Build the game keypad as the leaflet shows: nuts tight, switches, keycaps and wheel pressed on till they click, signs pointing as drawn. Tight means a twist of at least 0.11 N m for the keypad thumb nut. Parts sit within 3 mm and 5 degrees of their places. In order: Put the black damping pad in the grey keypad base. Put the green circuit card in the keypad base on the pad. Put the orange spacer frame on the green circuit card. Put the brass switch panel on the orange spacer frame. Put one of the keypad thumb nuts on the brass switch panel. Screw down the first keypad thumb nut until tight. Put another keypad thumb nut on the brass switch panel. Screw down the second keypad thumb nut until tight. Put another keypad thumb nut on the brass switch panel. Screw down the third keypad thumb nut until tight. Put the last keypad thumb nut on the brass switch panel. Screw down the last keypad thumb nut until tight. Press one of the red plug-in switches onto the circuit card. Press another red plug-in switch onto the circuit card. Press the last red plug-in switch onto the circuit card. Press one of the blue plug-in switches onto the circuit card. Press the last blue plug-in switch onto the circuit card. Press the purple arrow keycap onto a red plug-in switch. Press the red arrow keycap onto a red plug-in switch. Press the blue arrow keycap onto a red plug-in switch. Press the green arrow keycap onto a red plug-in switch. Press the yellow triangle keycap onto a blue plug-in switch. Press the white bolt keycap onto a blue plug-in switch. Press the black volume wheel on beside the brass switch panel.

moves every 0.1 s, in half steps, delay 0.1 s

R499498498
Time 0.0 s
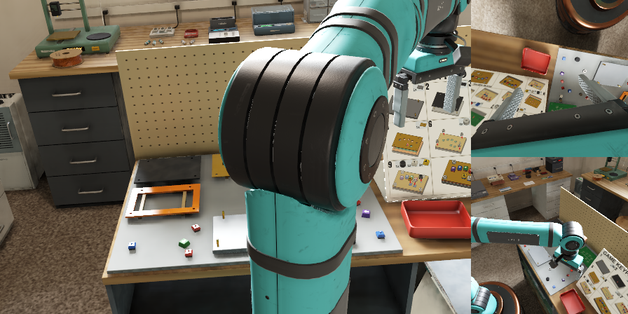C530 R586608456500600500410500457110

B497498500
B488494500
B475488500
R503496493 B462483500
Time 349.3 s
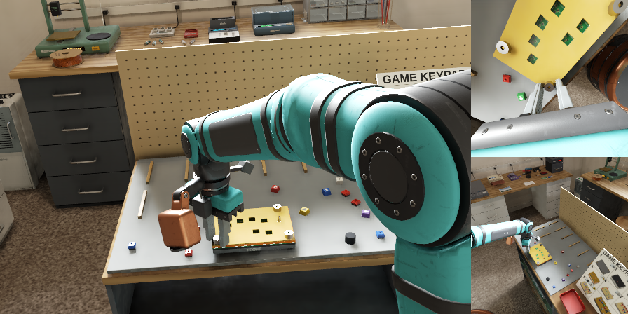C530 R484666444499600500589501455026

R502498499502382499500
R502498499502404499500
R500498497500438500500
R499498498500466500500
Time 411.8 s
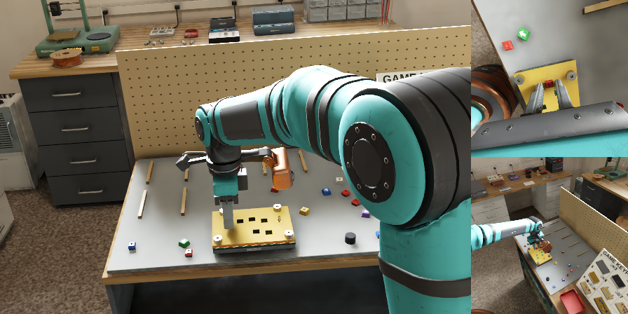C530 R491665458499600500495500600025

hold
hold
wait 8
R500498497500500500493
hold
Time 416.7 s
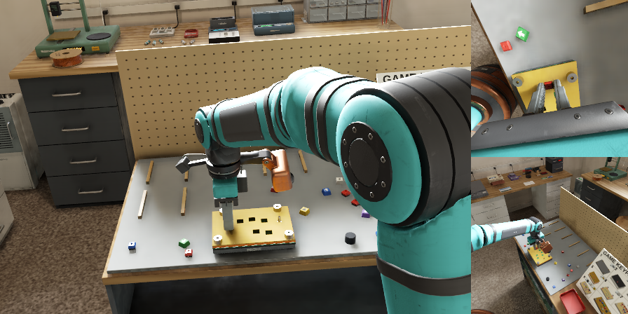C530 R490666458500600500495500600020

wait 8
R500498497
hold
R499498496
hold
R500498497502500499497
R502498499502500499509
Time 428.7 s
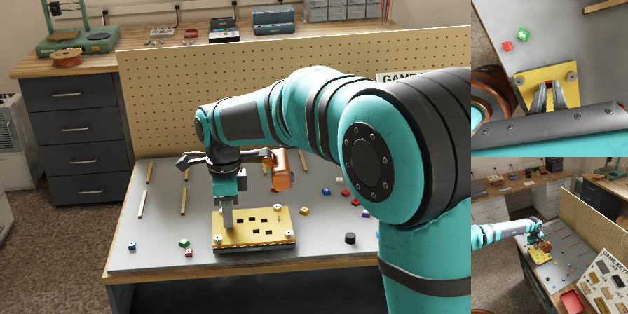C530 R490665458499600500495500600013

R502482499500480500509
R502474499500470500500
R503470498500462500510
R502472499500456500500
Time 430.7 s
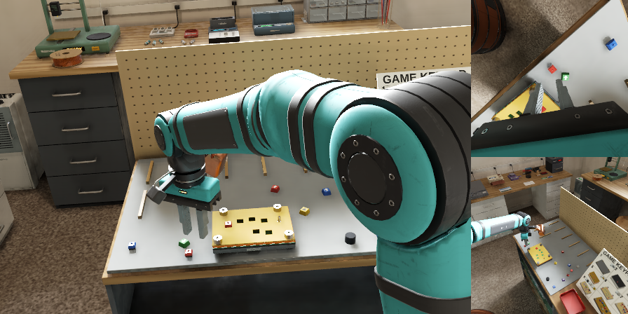C530 R473662445500600500406500535027

R486516488500452500500
R490524490500452500500
R493526490500456500500
R496524491500464500500
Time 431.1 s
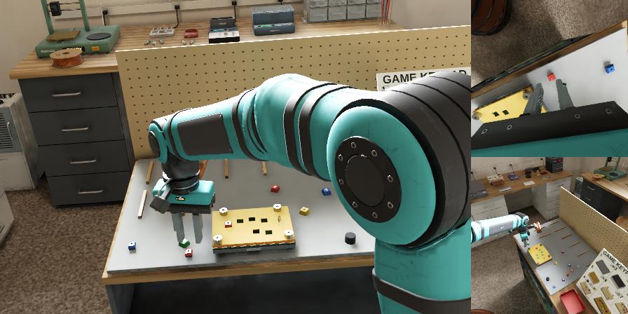C530 R471664443500600500401500510027

R497518492500474500500
hold
hold
hold
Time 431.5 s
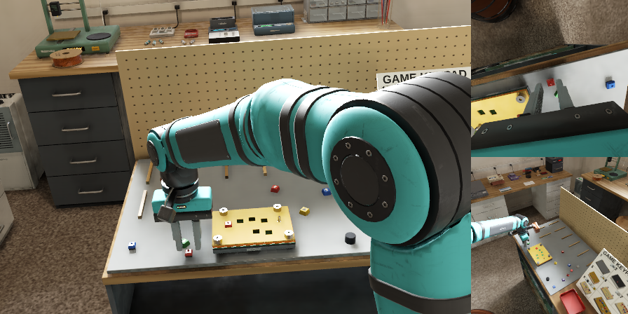C530 R470667442500600500400500497027

hold
hold
hold
hold
R503498500
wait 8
R499498498
R497502500501498502500
R496508501
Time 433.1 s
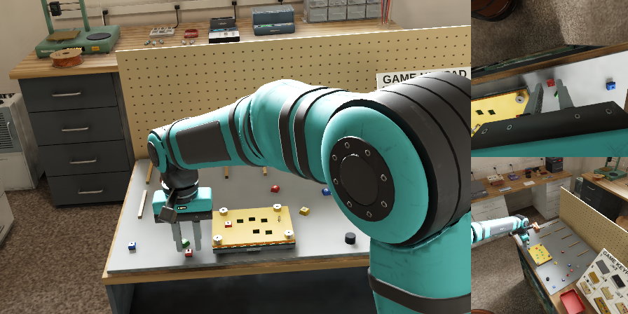C530 R470668442500600500400500496027

R497514500
R499514498
R499510498
R499506498
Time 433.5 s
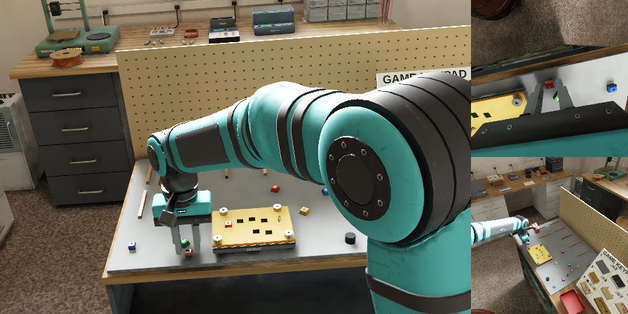C530 R469670442499600500400499495027

hold
hold
hold
R502496499500500500493
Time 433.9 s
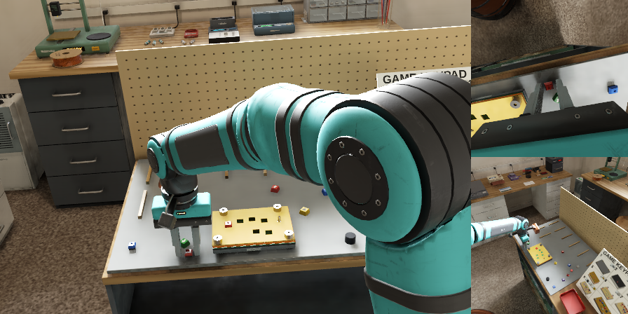C530 R469671442499600500400499495027

hold
hold
R502498499500500500493
hold
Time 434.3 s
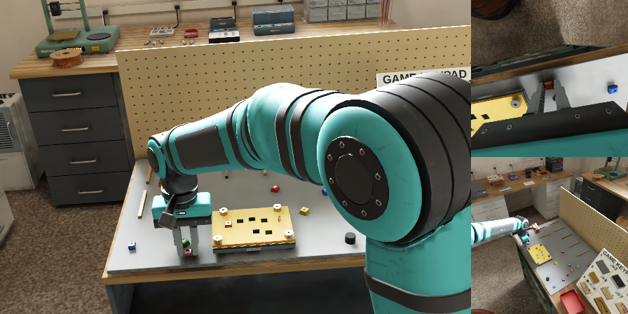C530 R469671442499600500400499495015

R502498499500500500494
hold
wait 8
R500490497500492500500
R500480497500484500500
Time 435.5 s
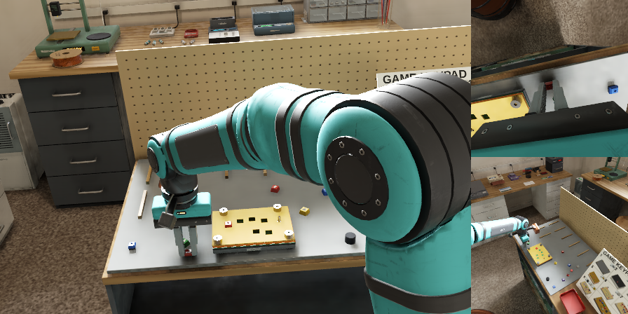C530 R469671442499600500400499494015

R502468499500474500500
R503458500500466500500
R503456500500458500500
R502458499500454500500
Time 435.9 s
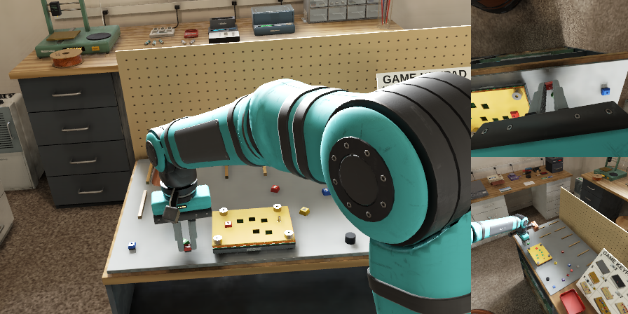C530 R469666442500600500402500478015

R502466499500452500500
R504474499500450500500
R512482506500450500500
R521486512500450500500
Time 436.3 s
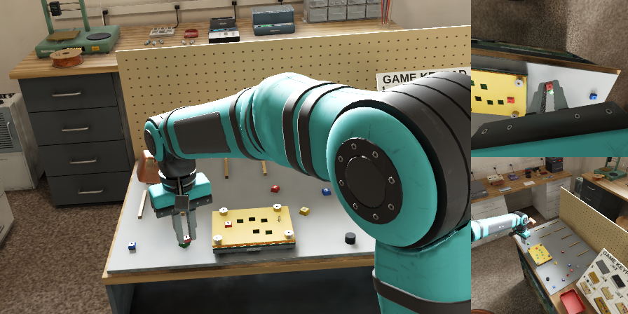C530 R470661442500600500411500454015

R532490521500450500500
R541490527500452500500
R550492536500452500500
R555494540500452500500
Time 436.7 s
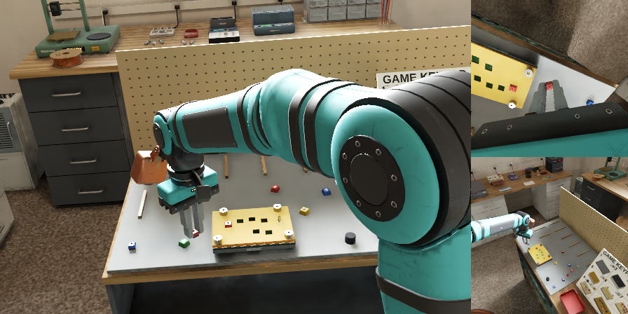C530 R475660446500600500426500432015

R559496542500450500500
R560496540500450500500
R562494542502450499500
R563494544502450499500
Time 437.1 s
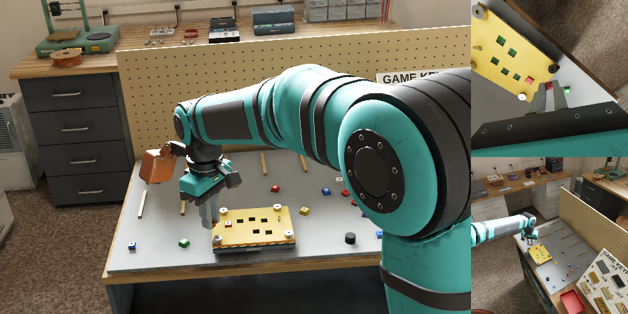C530 R482660452499600500444499417015

R559494542502450499500
R553494536500450500500
R544498528500450500500
R535502522500452500500
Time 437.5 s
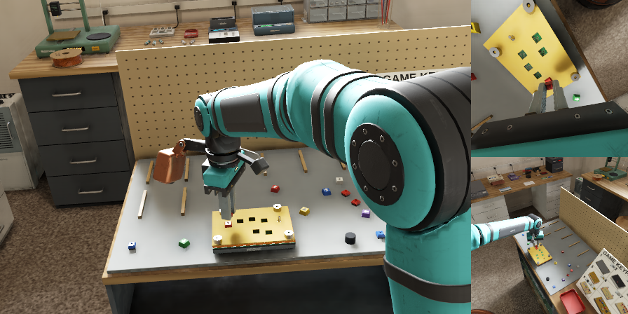C530 R491659458500600500468500405015

R527510518500452500500
R519518513500454500500
R514520510500460500500
R509518506500470500500
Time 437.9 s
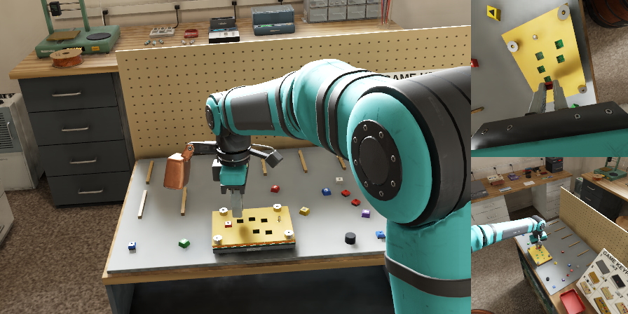C530 R495662461500600500496500400015

R504512502500480500500
hold
hold
hold
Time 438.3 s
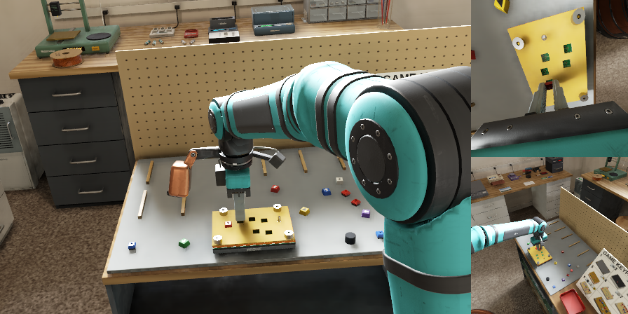C530 R496663462500600500505500400015

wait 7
R500500497
R500502497
R500504497
R499506498
R499506498
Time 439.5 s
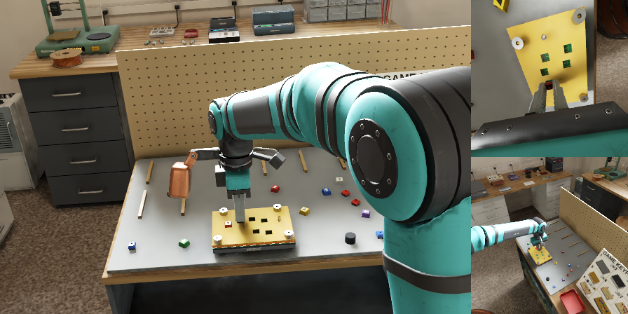C530 R496664461500600500505500400015

R499506498
R500506497
R500506497
R500506497
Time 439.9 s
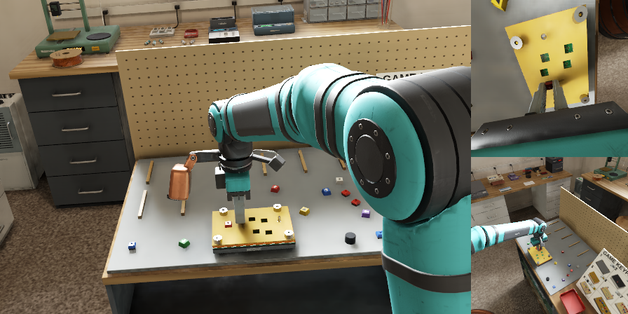C530 R496665461500600500505500400015

R500506497
R502506499
R502506499
R502508499
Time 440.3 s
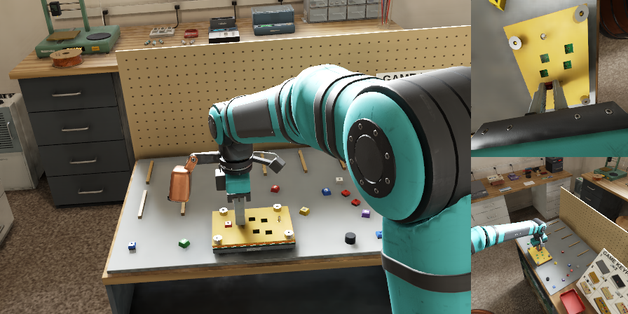C530 R496666461499600500505500400015

hold
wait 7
R502506499500500500509
hold
R502504499502500499509
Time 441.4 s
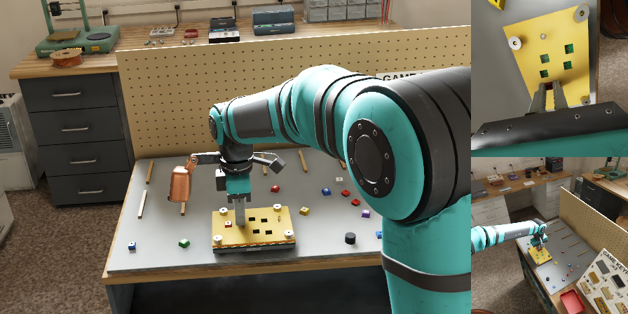C530 R496666461499600500505500400015

R502502499
R502500499
R499498498500500500500
hold
R499496498
R500494500
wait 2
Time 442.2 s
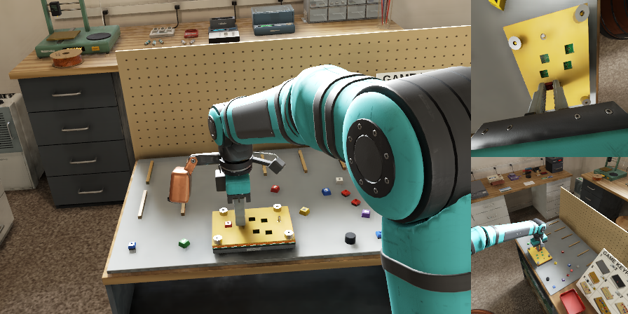C530 R496666461500600500505500400015

R502492499
hold
hold
hold
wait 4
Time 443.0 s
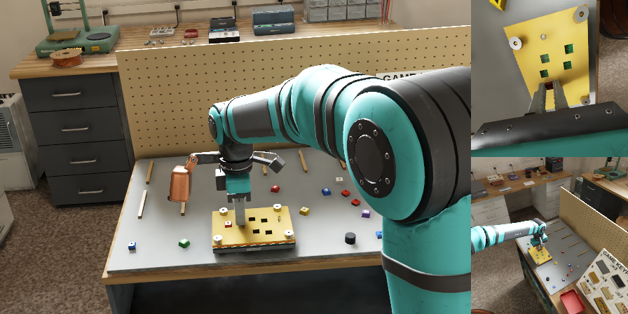C530 R496666461500600500505500400015

R500498500500500500515
R500500500500500500508
hold
hold
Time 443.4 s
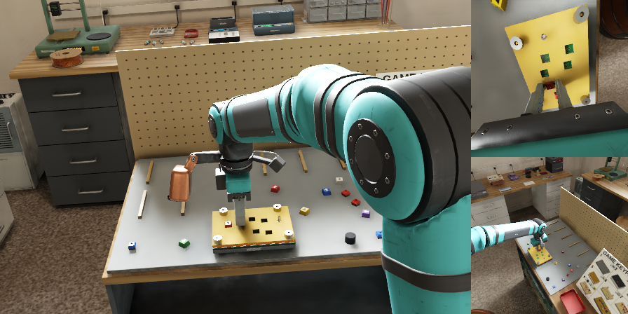C530 R496666462500600500505500400022

R500494497
R499488498500504500500
R499478498500510500504
R499472498500516500500
R500470497500520500500
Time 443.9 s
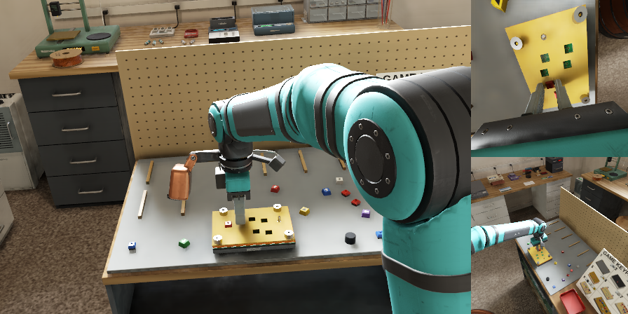C530 R496664462500600500502500400026

R504476499500522500500
R510484503500524500500
R520490508500524500500
R532492514500524500500
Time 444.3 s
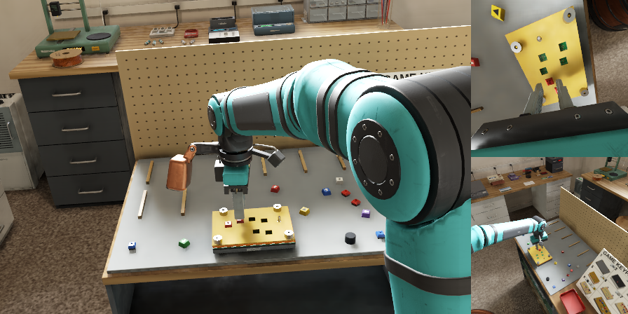C530 R496661462500600500490500400026

R545494519500524500500
R556496524500526500500
R564498528500526500500
R569500532500526500500
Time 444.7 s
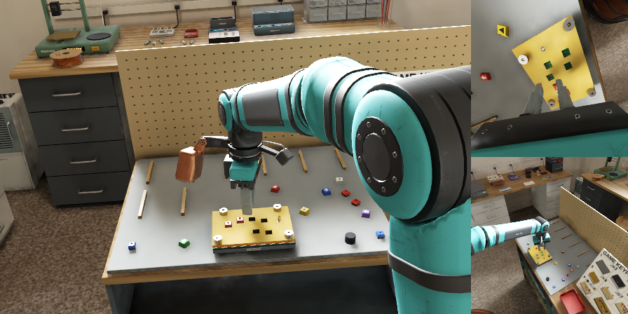C530 R503660465500600499477499403026

R577500536502524499500
R584500539502524499500
R592500543502524499500
R598500546500526500500
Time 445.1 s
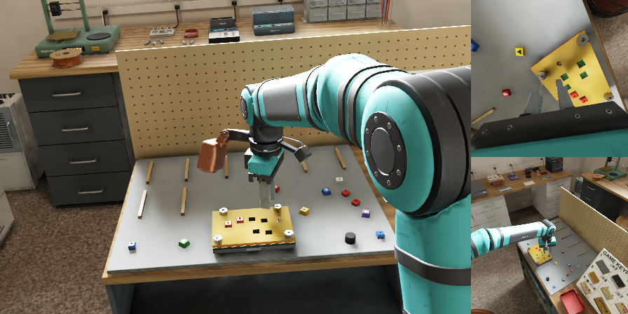C530 R515661471500600500465500406026

R600500544500526500500
R602498543500526500500
R599496543502524499500
R597494544502524499500
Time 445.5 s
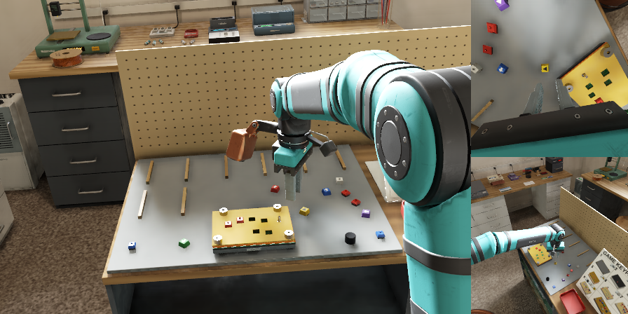C530 R530661478499600499452499412026

R593496545502524499500
R589498542502526499500
R579500539500526500500
R569500535499524498500
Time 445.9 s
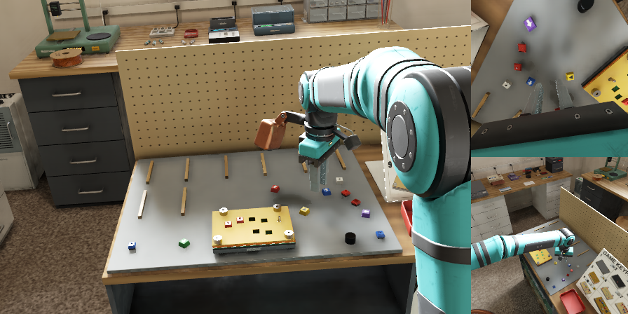C530 R544661485499600500441499419026

R558498527499524498500
R547498521500524497500
R536502513502526499500
R529510509502526499500
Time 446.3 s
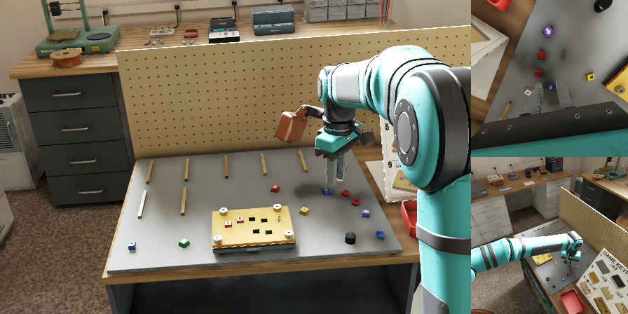C530 R554661489499600499431499428026

R523520505500524500500
R520528503500522500500
R516530501500518500500
R509522499
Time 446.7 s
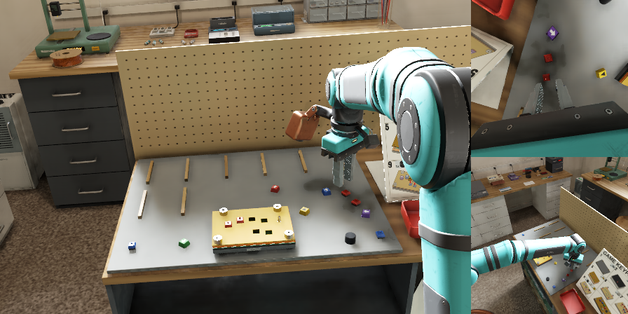C530 R557665491499600500422499437026

R504512499502508499500
hold
hold
R499498498500500500500
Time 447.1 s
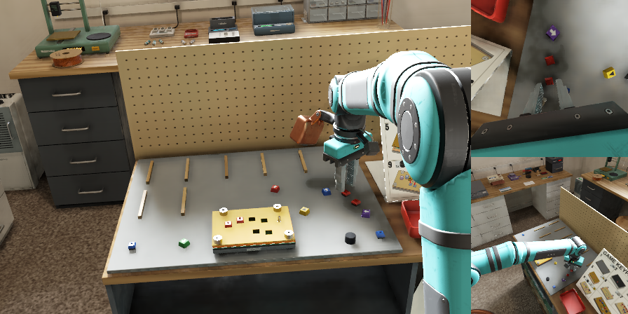C530 R558667491500600500419500441026

hold
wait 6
R501500494500502500500
R503502493500504500500
R503508493500506500500
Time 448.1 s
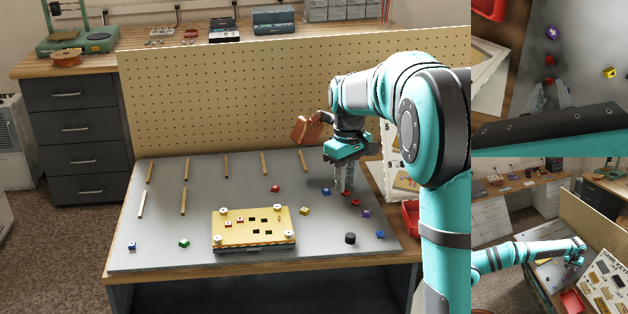C530 R558668491499600500419499442026

R504512495500506500500
R502514496
R502512496
hold
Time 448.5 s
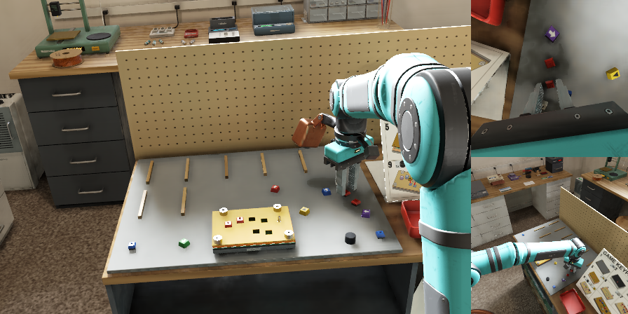C530 R559670490499600500417499444026

hold
hold
R499498498502502499493
hold
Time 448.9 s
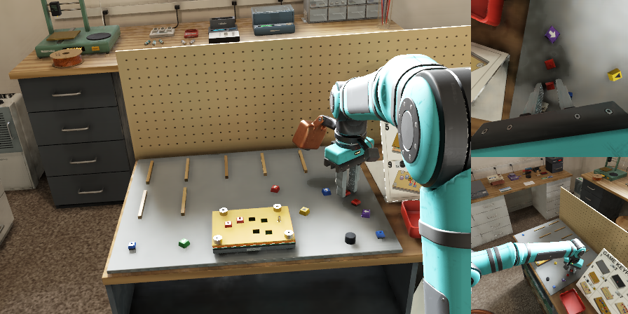C530 R559671490499600500417499444025

hold
R499496498500500500493
hold
R499496498500500500494
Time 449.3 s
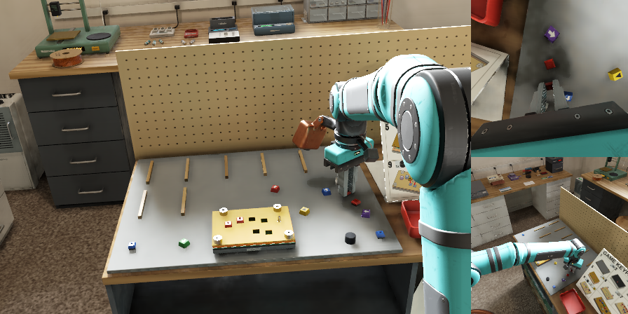C530 R559671490500600500417500444015

hold
hold
R500498497500500500504
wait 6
R498496497
hold
hold
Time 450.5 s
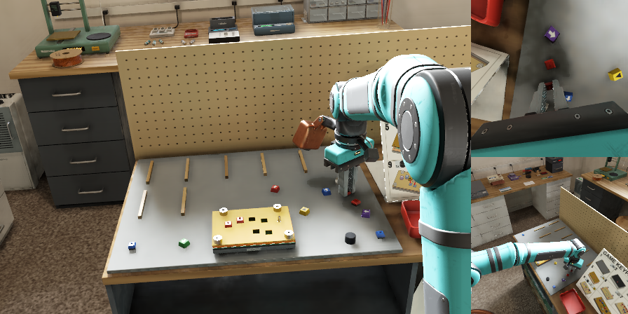C530 R559671490500600500417500444015

R498496497
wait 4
R499490498500496500500
R500480500500492500500
R497466500500484500500
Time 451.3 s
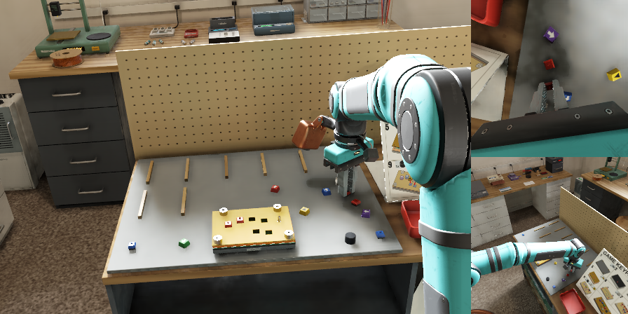C530 R559670490500600500418500443015

R499454498500480500500
R498450497500476500500
R498452497500474500500
R495466496500474500500
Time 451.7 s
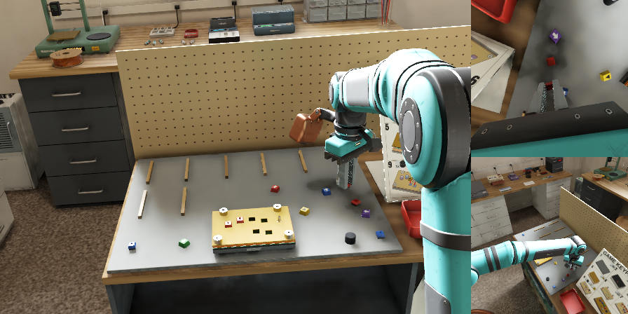C530 R559663490500600500425500434015

R490478493500472500500
R479488488500472500500
R466492483500472500500
R451492476500472500500
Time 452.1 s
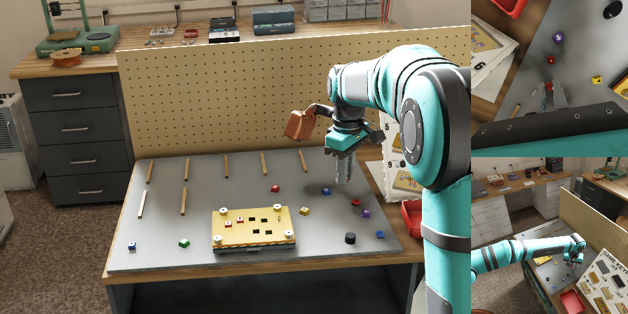C530 R556661489500600500436500424015

R438492468501472502500
R429492462501472502500
R423492457501472502500
R413494454500472500500
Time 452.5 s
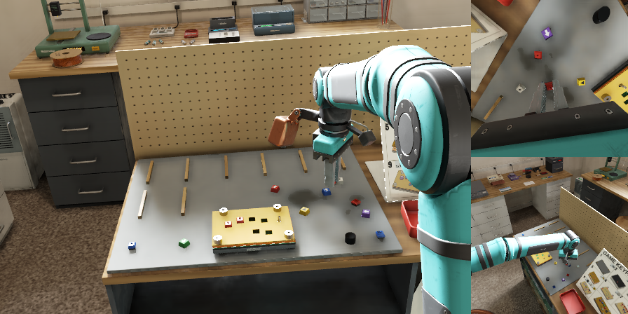C530 R546660484500600500448500415015

R405496452500472500500
R400496448500472500500
R399496447500474500500
R399496447500472500500
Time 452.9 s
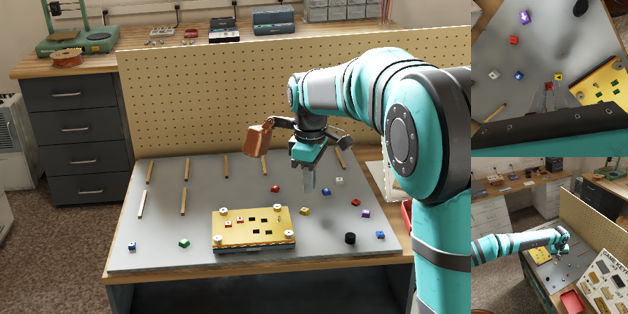C530 R532660477500600500461500408015

R401494450498472501500
R405492452500472503500
R412492455500472503500
R420494459501472502500
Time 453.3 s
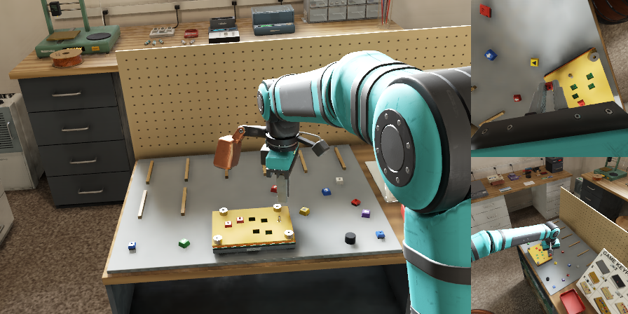C530 R517659469500600500475500403015

R427498463500472500500
R440500471500472500500
R449502477500474500500
R461510483500474500500
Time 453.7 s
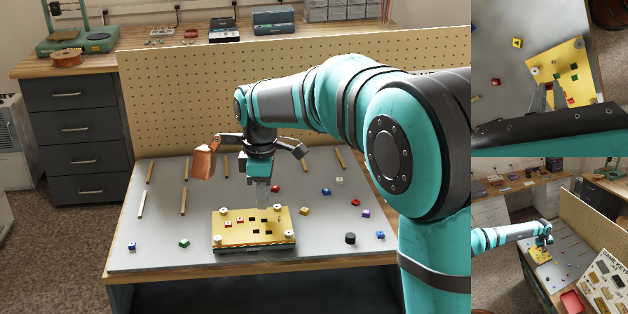C530 R507660465500600500490500401015

R471518486500474500500
R480522489500478500500
R488522494500482500500
hold
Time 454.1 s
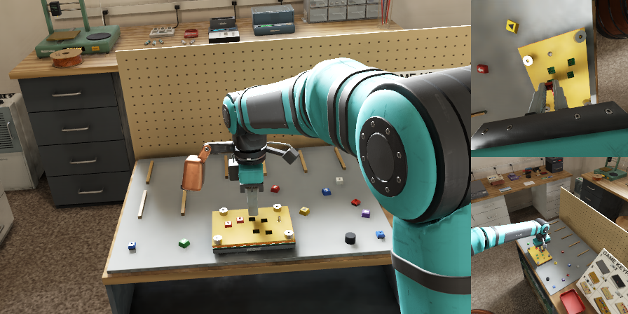C530 R503663463500600500502500400015

R496508498
hold
hold
hold
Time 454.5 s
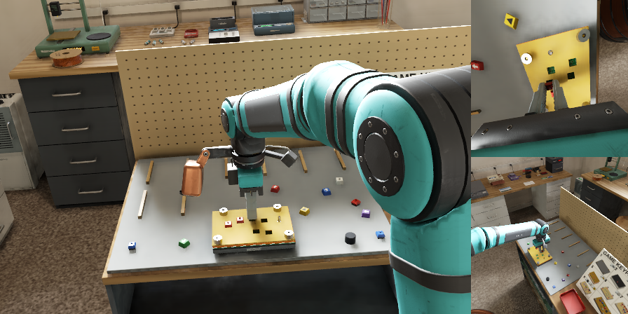C530 R502664463500600500505500400015

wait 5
R500498497500500500490
R502500496
R502502496
R502502496
R500504497
R500504497
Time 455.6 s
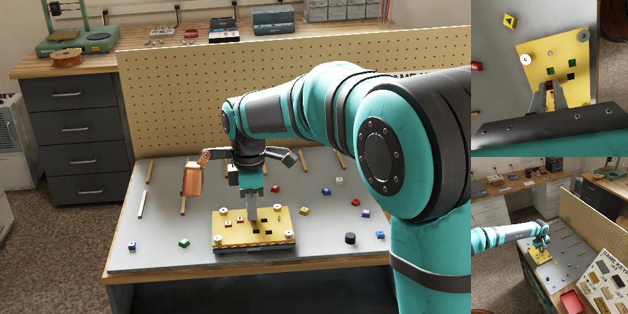C530 R502665463500600500505500400014

R500504497
R500506497
R499508498
R499508498
